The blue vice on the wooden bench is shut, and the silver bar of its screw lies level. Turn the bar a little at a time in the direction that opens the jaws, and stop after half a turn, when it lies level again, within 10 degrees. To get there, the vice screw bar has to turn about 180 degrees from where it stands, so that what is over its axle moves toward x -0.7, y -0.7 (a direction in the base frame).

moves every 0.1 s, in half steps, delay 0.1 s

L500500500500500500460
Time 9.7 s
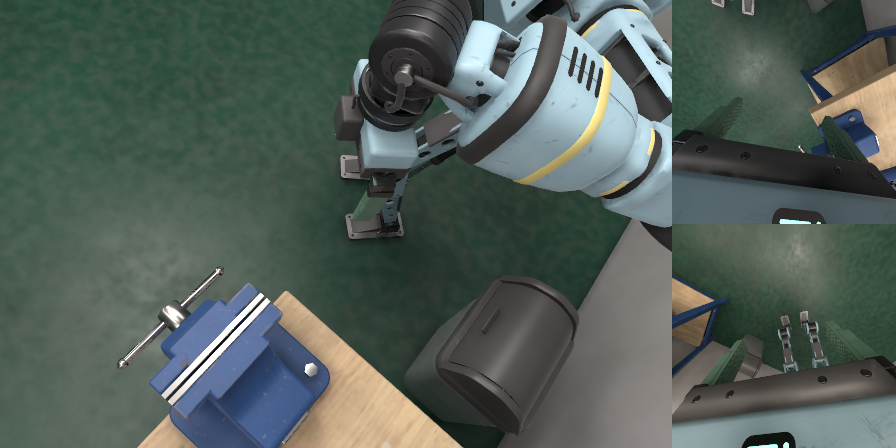C564 R506606432500600500492500600110e512580503 L533630327500600500508500400110e606588305

L494500501497506499460
L485500501495516498460
L479502502492520498460
L477502503489522497461
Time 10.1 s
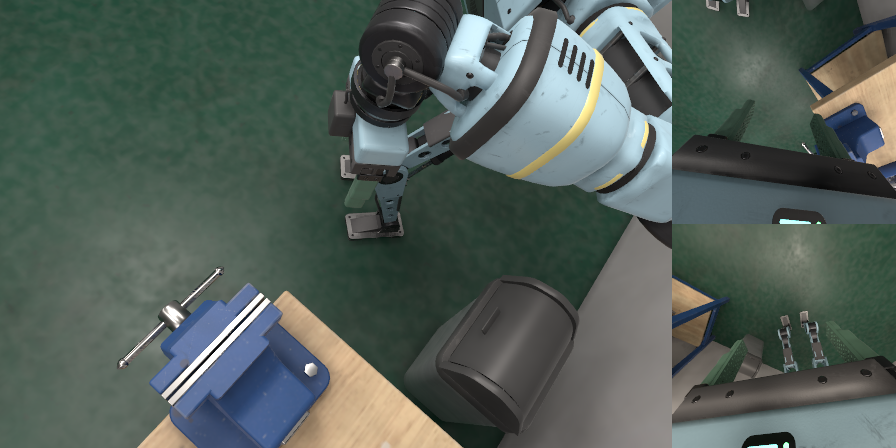C564 R506606432500600500492500600110e512580503 L531631327501600497500497400071e604586305

L475500504489526497500
L471500502489526497500
L470502498489526497500
L467504497490526494500
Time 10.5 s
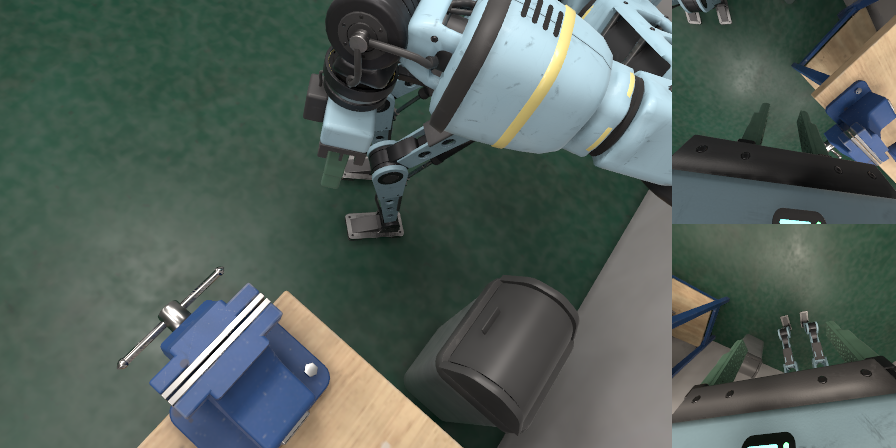C564 R506606432500600500492500600110e512580503 L525631327503599488481489402039e598575308

L467506497490528494500
L466506495487528493500
L466506495487528493500
L466506495489530492500
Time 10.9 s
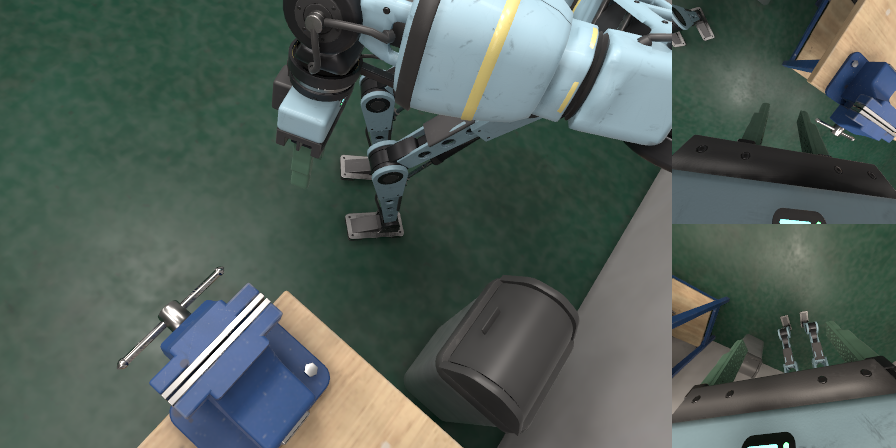C564 R506606432500600500492500600110e512580503 L518632327505598479461482410039e589568313

L467508493488530490500
L466512491487530489500
L465512489489530488500
L464512487489530488500
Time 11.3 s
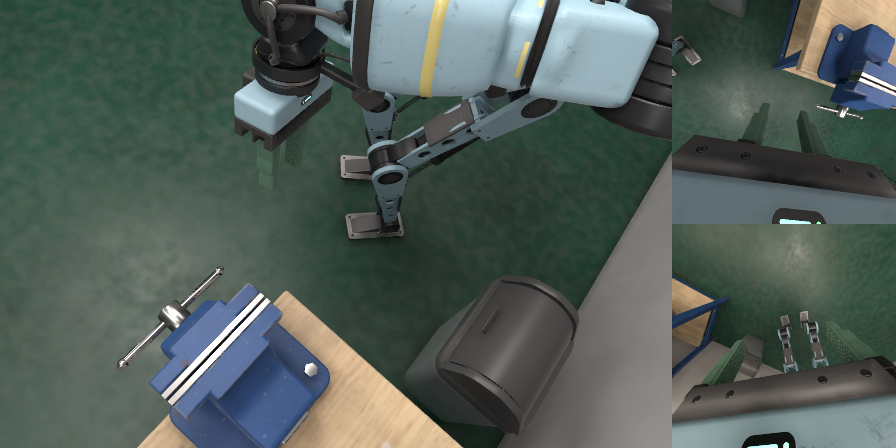C564 R506606432500600500492500600110e512580503 L510634325507595469439479423039e579563318

L464510487488530486500
L466510487488530486500
L465512485487530484500
L464512483489530483500
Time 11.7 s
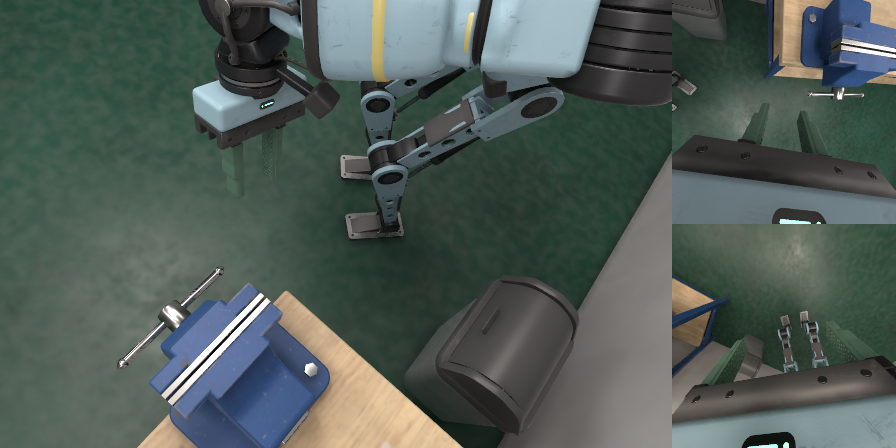C564 R506606432500600500492500600110e512580503 L503637322509591459421481441039e569562323

L463514481489530483500e458516515
L465516480488530482500e461526507
L466518479487530480500e463532506
L468516478489530479500e465532507
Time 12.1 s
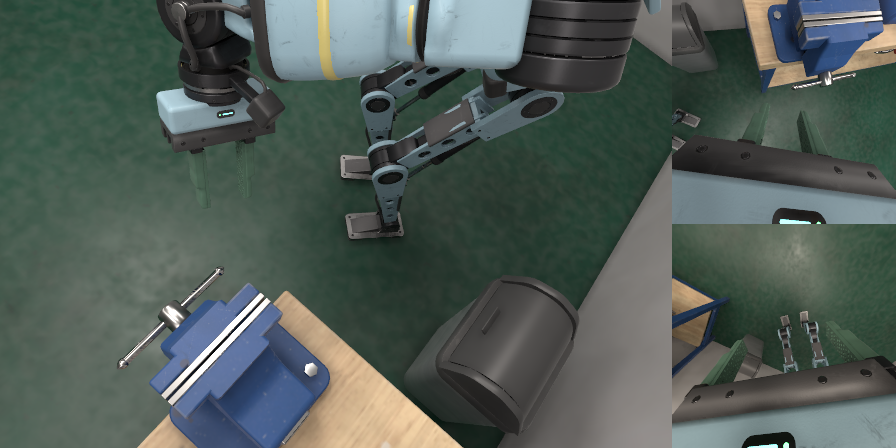C564 R506606432500600500492500600110e512580503 L495640318511585449408489462039e559565326

L468518478489530479500e467534506
L465514478489528479500e466532509
L467516477488526477500e464534510
L469514476490526476500e469534510
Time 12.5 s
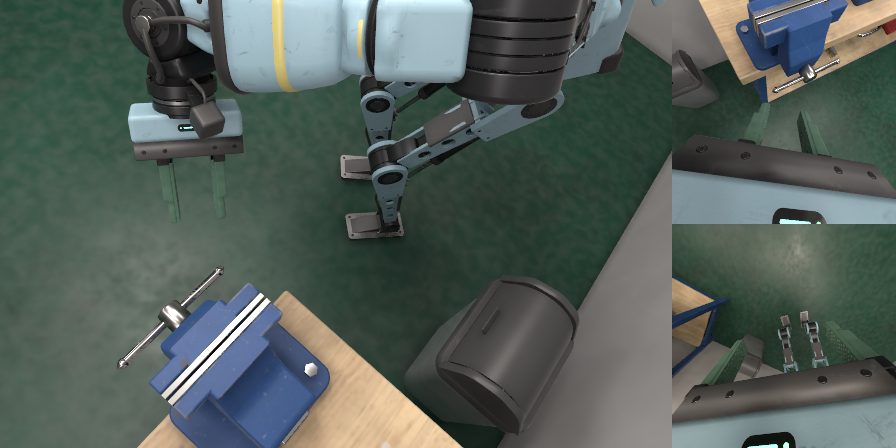C564 R506606432500600500492500600110e512580503 L488644313513579440401504483039e551572328

L472516474490526476500
L475518475489526474500e474532511
L475512475489526474500
L475514475490524473500e478536510
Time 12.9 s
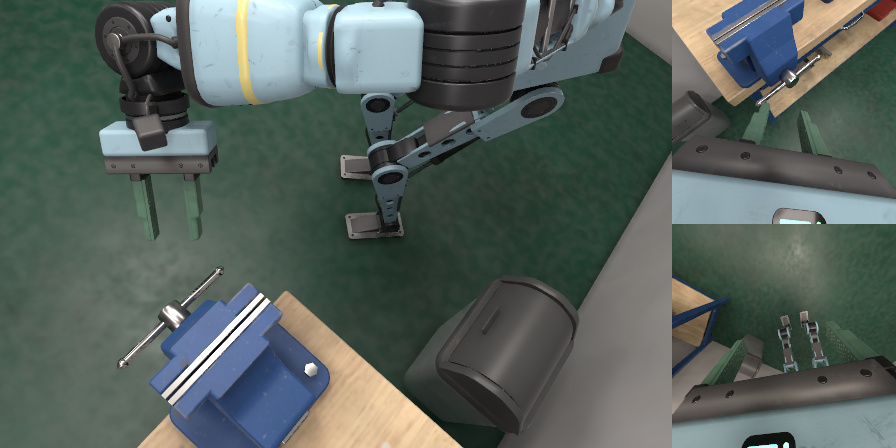C564 R506606432500600500492500600110e512580503 L482647307515571431403523502039e545579331

L475514475490522473500
L480516475490522473500
L481512476491522475500
L484512474490520473500e482528512
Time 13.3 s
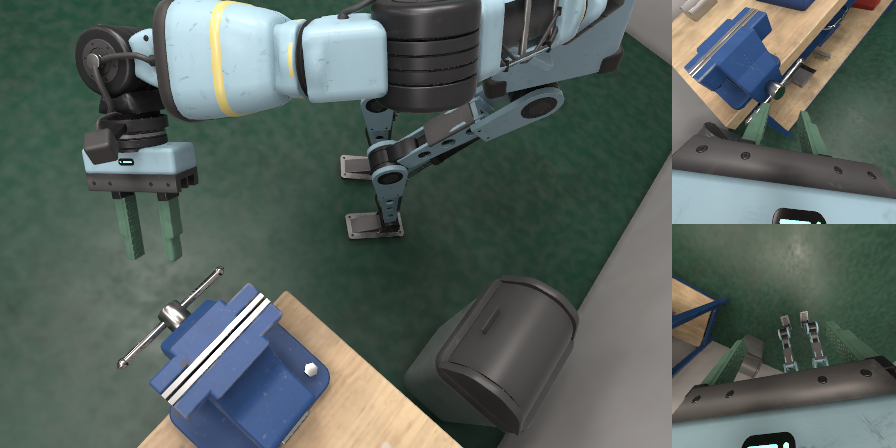C564 R506606432500600500492500600110e512580503 L477650302516562424411543516039e539586334

L486512478490518473500e484534508
L489512479490518473500
L490510481492518472500
L491506480493516474500
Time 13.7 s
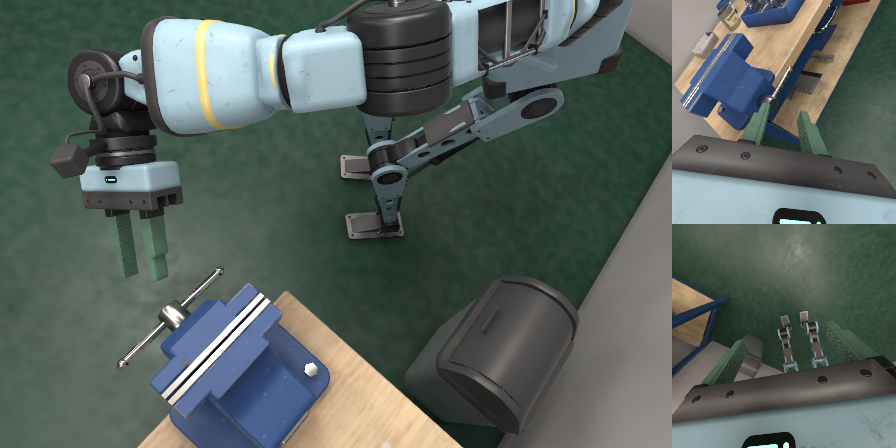C564 R506606432500600500492500600110e512581503 L474653297517554417425561524039e535592337

L493510479493514474500e490530507
L493510479491514475500e495536503
L496508480491512475500e496532502
L497510481493512474500e496532500
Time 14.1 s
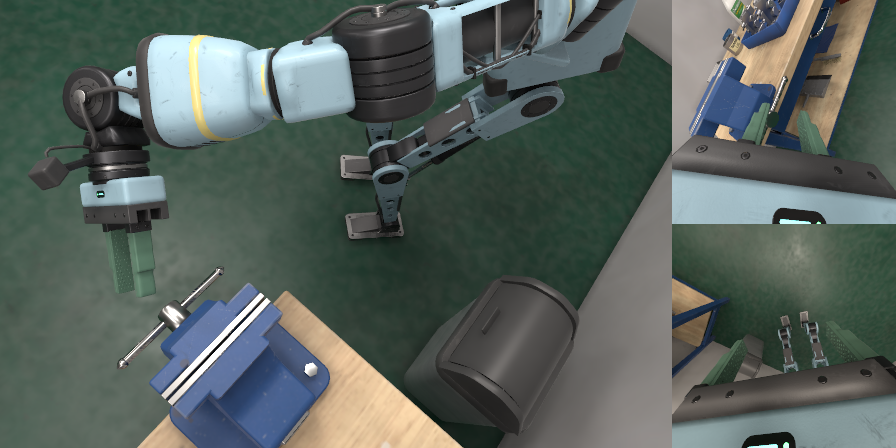C564 R506606432500600500492500600110e513579504 L472654292518545413441576527039e533598339

L498506483493512474500
L500500482494510476500e498522501
L499502485495508478500
L500506484493508479500e500524500
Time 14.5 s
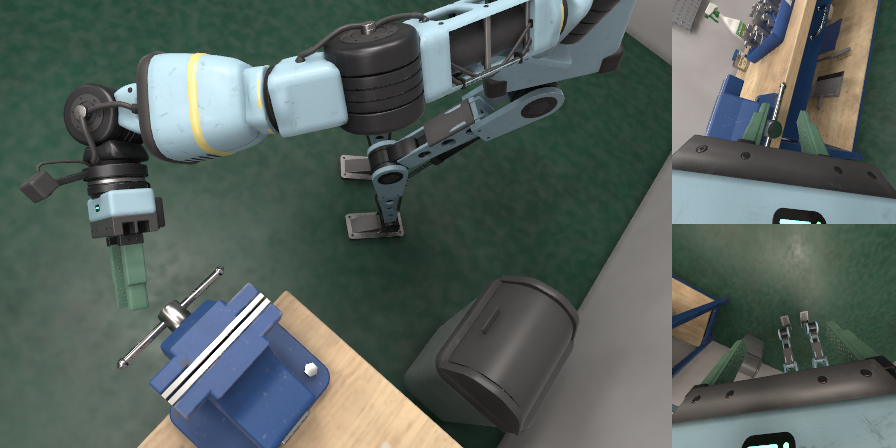C564 R506606432500600500492500600110e512580503 L472655288519538409459587528039e532604339

L500504491493508483500
hold
L500496500
hold
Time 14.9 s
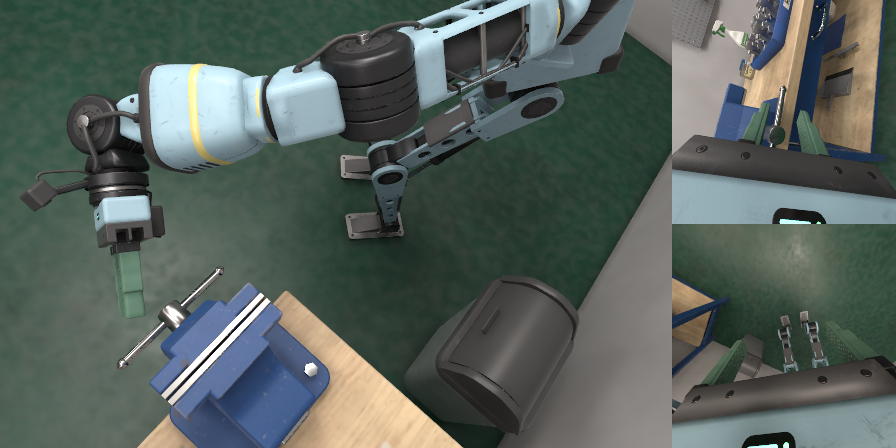C564 R506606432500600500492500600110e512580503 L472656287519533407469591526039e532607340

hold
L501500493
L504498482
L506498474
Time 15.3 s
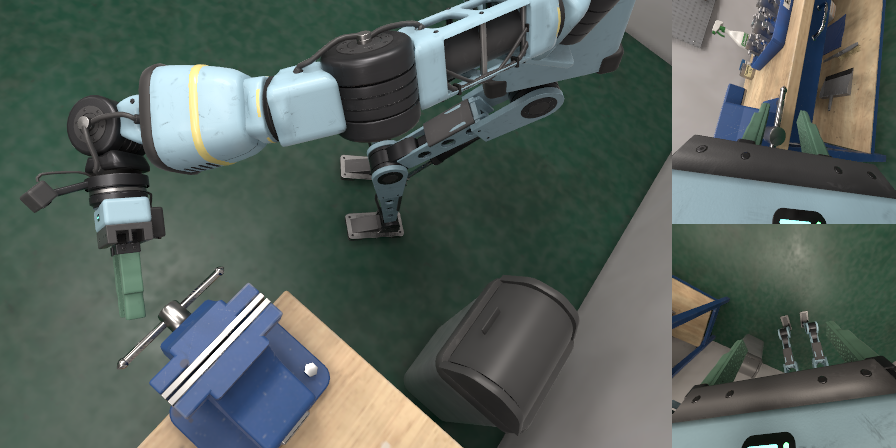C564 R506606432500600500492500600110e512580503 L472656286519533407469591526039e532607339

L505504470
L504508469
L505510470
L506510472
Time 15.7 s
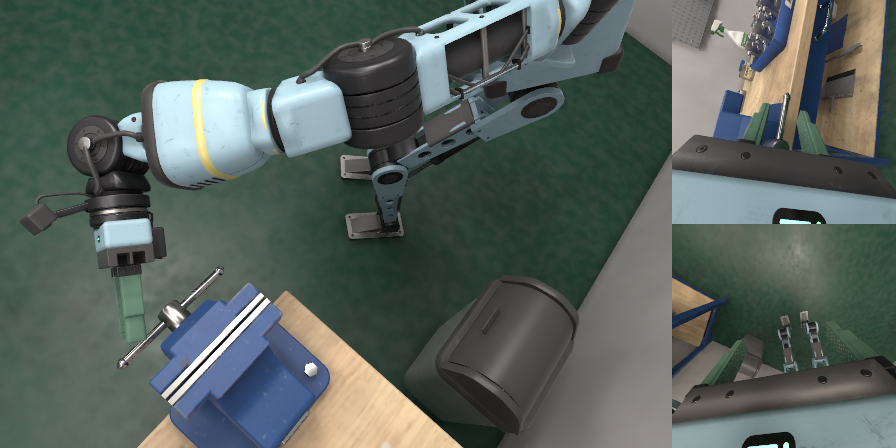C564 R506606432500600500492500600110e512580503 L473657279519533407469591526039e533608338

L504508478
L502506483
L502506487
L502504492
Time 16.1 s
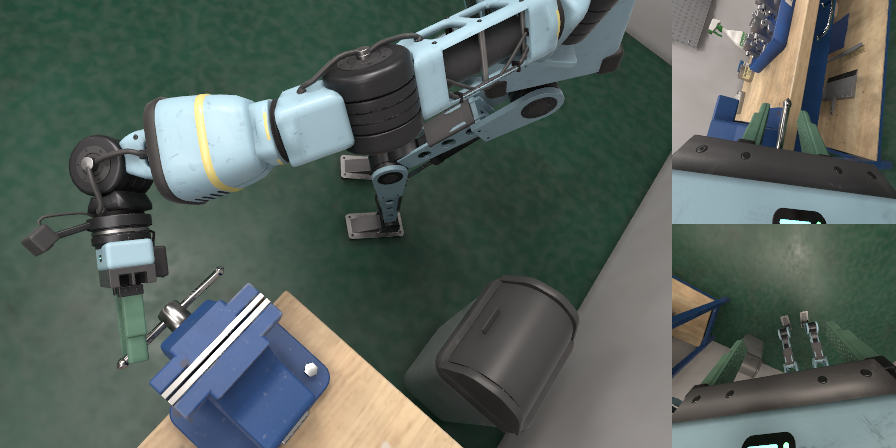C564 R506606432500600500492500600110e512580503 L474658275519533407469591526039e534610338

hold
hold
L498500501500500500467
hold
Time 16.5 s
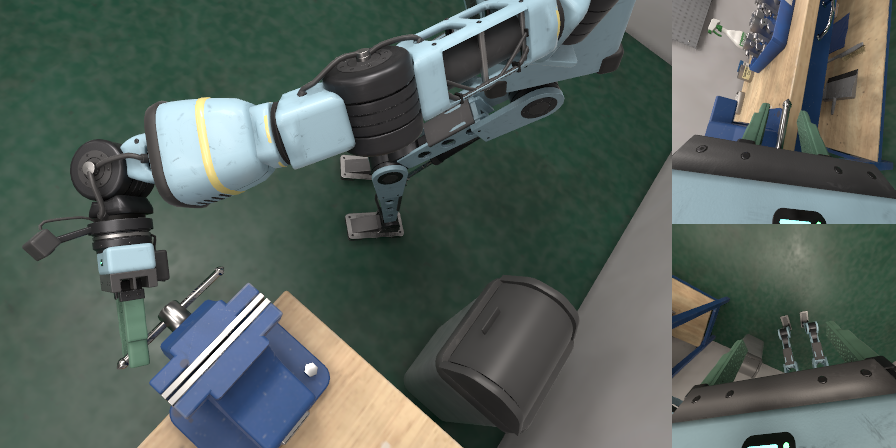C564 R506606432500600500492500600110e512580503 L474659274519533407469591526039e534610337

hold
hold
hold
hold
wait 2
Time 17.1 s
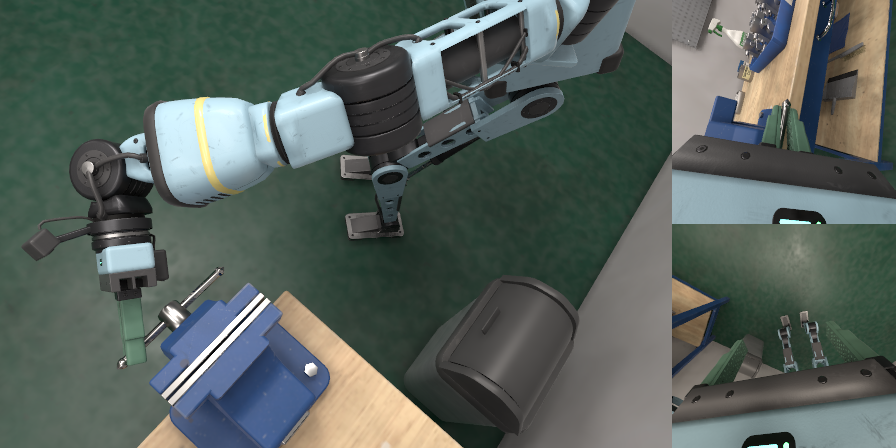C564 R506606432500600500492500600110e512580503 L474659274519533407469591526009e533611338

L500496500500498504500
L500492500499496512500
L500490500498494517500
L501490502496494518500
L501490502496494518500
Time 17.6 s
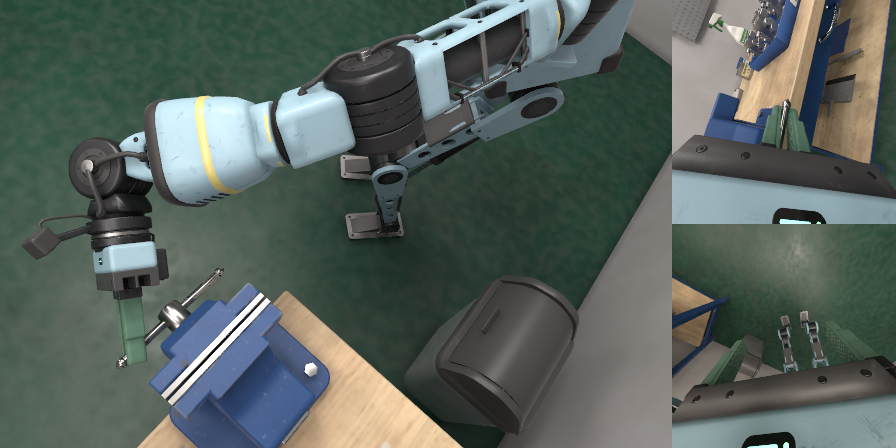C564 R506606432500600500492500600110e512580503 L474658274519533408461589524009e534610337

L501488502497492520500
L503486501496490522500
L504486503495490525500
L505486502495490525500
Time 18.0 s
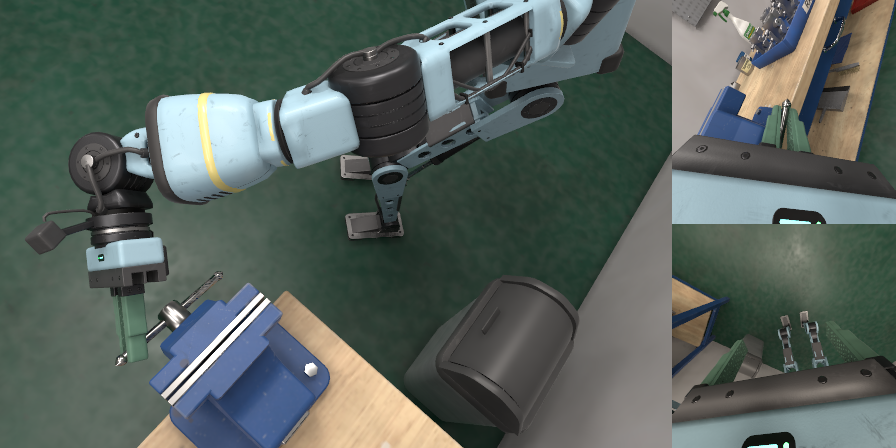C564 R506606432500600500492500600110e512580503 L474656274518533407447583519010e535608336

L506486503496488522500
L506486503496488522500
L506488503497490520500e508498489
L505492502498494513500
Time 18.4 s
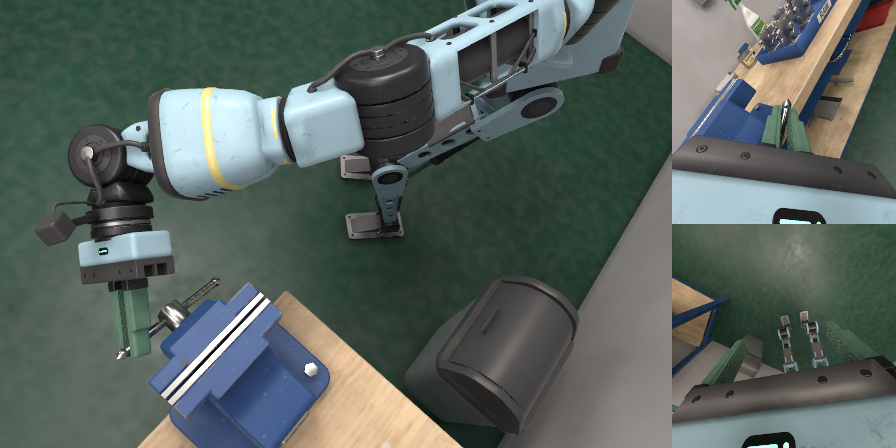C564 R506606432500600500492500600110e512580503 L475653275519533408432572512010e536606334

hold
hold
hold
L505494502498496510500
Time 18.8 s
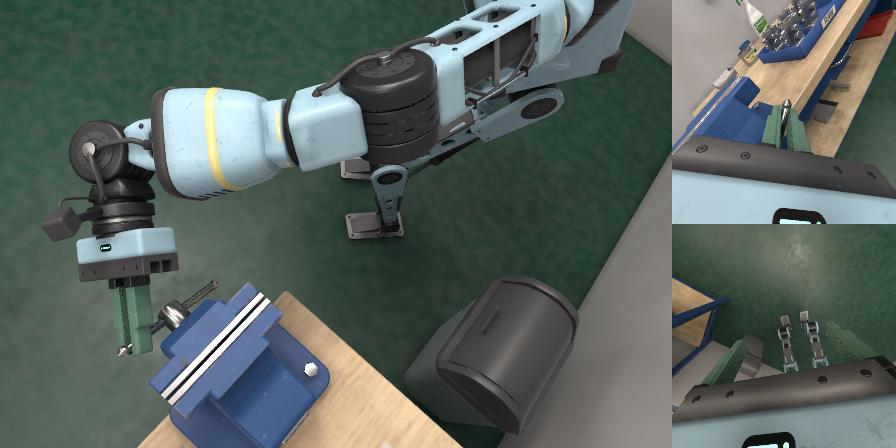C564 R506606432500600500492500600110e512581503 L475652275518533407428568510010e537606333

L506490503496492518500
L509488504498490522500
L510488506497490520500
L510488506497490520500
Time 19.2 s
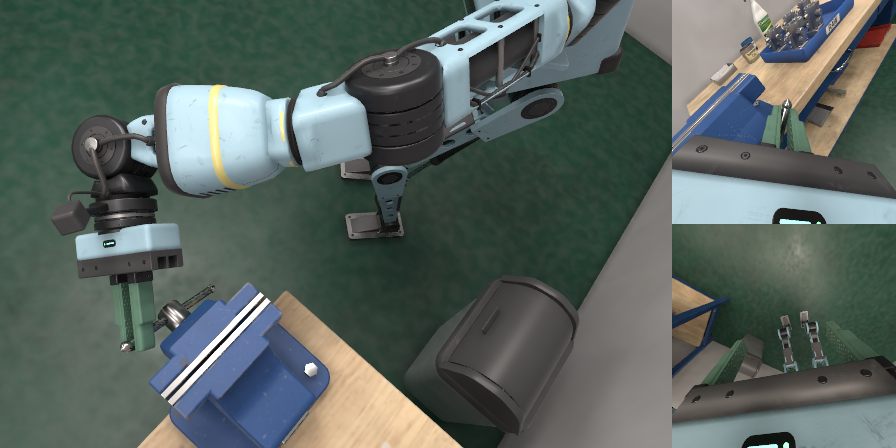C564 R506606432500600500492500600110e512581503 L476650276518533407420560506010e538604331

L510490506497490520500
L510490506495490521500
L510490506495490521500
L511490508498490522500
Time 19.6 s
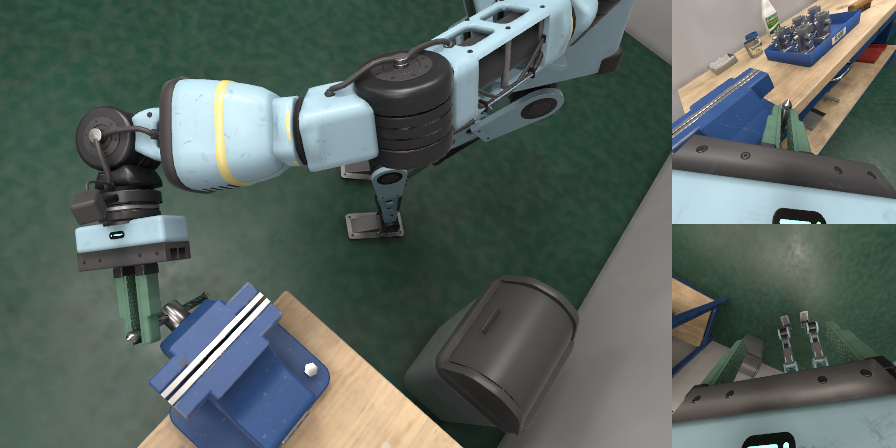C564 R506606432500600500492500600110e512581503 L477648278518533407412548500010e540602330

L512490510498490522500
L512492510497490520500
L512494510497490520500
L513494511497490520500
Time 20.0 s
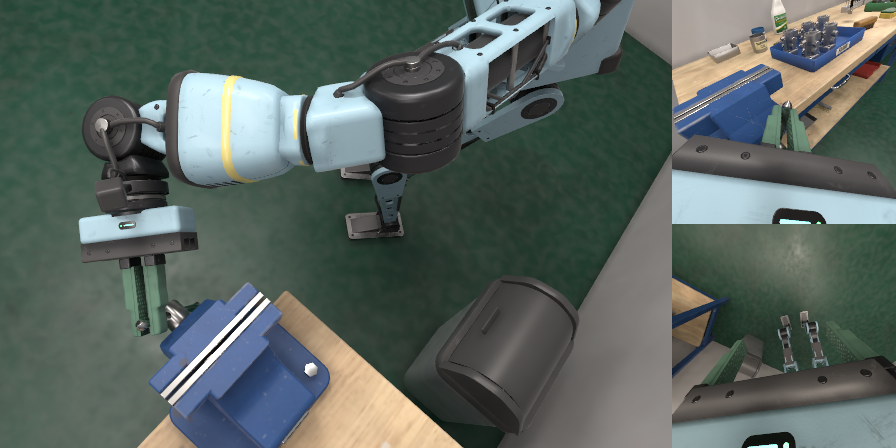C564 R506606432500600500492500600110e512581503 L479646280518533408406534493009e541601328

L511494512497492520500
L511496512497492520500
L510496510497492520500e505490497
L508498507499494512500
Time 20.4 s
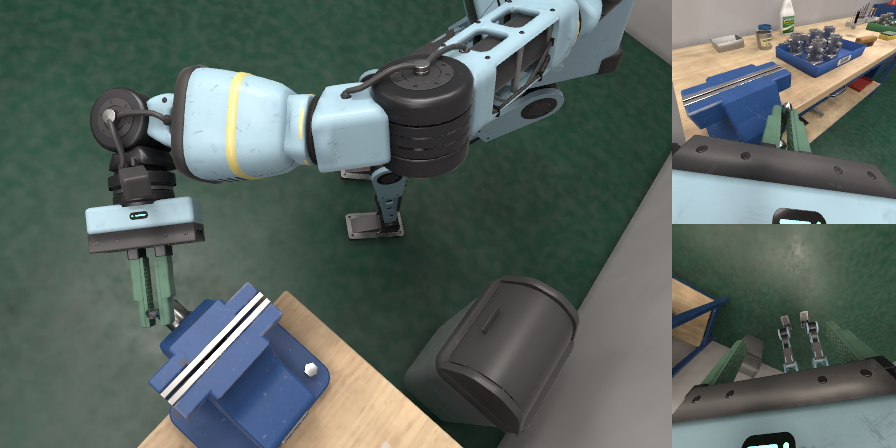C564 R506606432500600500492500600110e512581503 L481645282518533407403519487010e543600327

hold
hold
hold
L505500504498496510500
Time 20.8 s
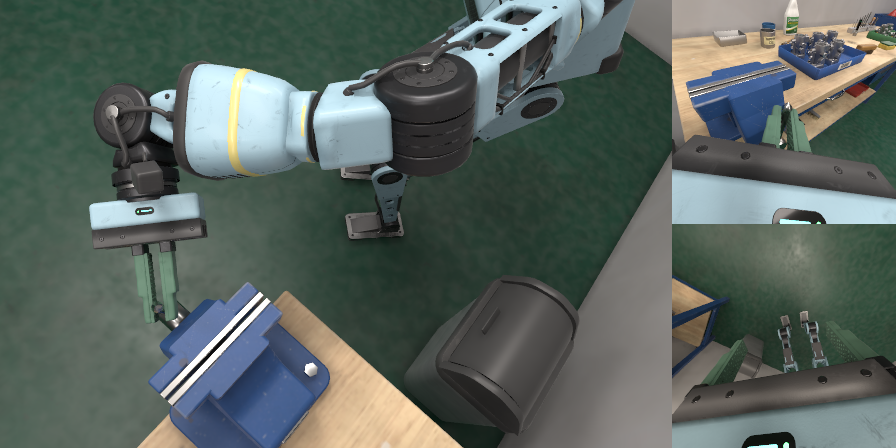C564 R506606432500600500492500600110e512580503 L482645283519533407402513485010e543599327

L507498510499492519500
L509500513499490523500e504490498
L511500512497492524500
L509500513496492522500e504490498
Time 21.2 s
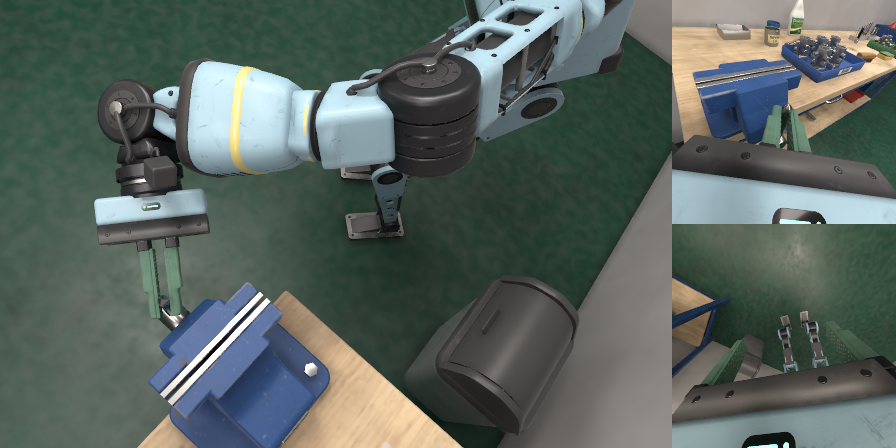C564 R506606432500600500492500600110e512581503 L483645285519533408402503481010e544598326

L509502513496490522500
L509502513497490524500
L511504512496492527500e506494494
L511504512496492527500
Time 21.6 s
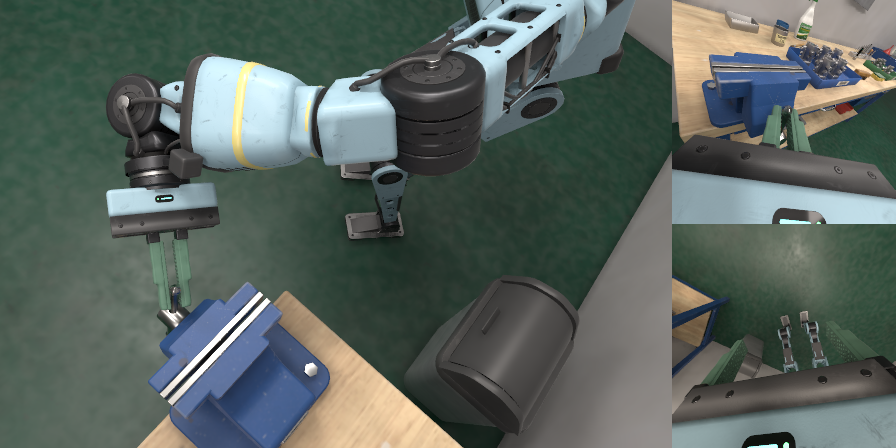C564 R506606432500600500492500600110e512580503 L485645287520533408405485474010e545597326

L510506510496490527500
L508506511498490526500e504496498
L508506511496490527500
L508506511495490530500e501488502
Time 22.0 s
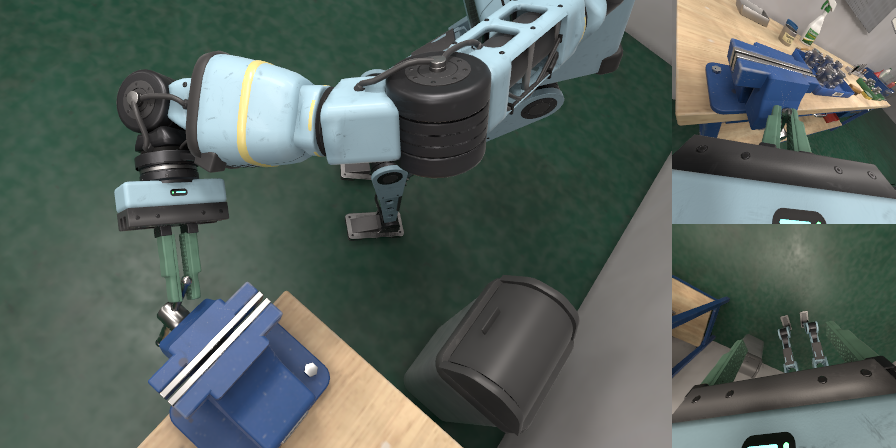C564 R506606432500600500492500600110e512580503 L487646289519533408412465469009e545596325

L508508511495490530500
L507508510496490531500
L508508507495490530500e504498495
L506506503499494519500
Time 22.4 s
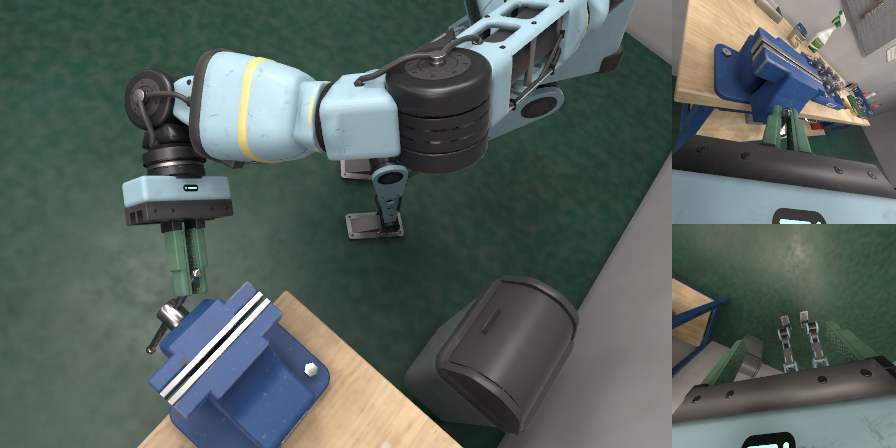C564 R506606432500600500492500600110e512580503 L489647292519533408424445464009e545595325

L503502501
hold
hold
L504504503499496514500
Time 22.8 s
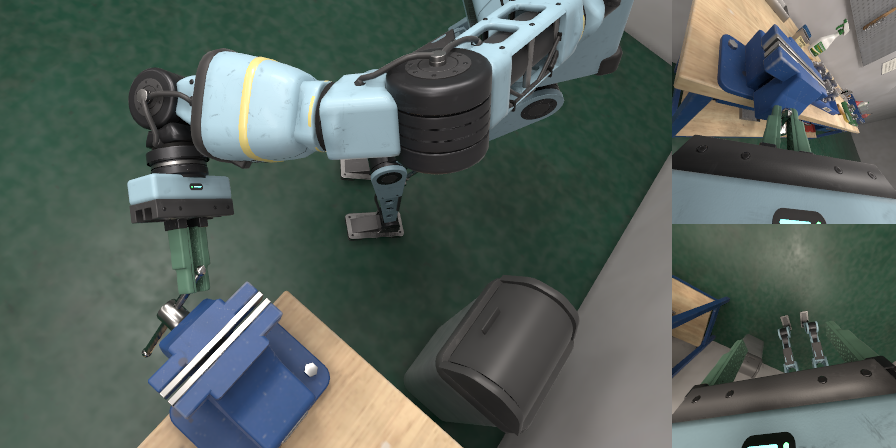C564 R506606432500600500492500600110e512581503 L489648292519533408430439463009e545595325

L506506506496492527500e500496500
L506508506495490532500
L506508506494488535500e500498500
L506508508494488535500
